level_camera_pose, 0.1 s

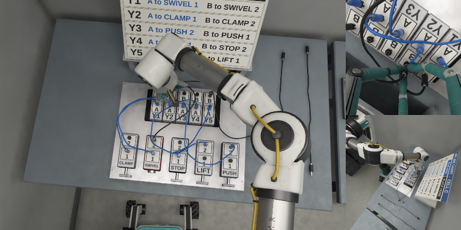R -10 998 346, 14 98 16, -99 14 5, 6, tips 0 -7 198, 12 8 199, -6 3 198. Base. Camera 1083, -1 97 24, 100 1 0
R497750336514598516401514505006t500500500i500500500m500500500 B500500500

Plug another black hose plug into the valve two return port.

R497751336515598516401514505014t500517494i476485489m521488489
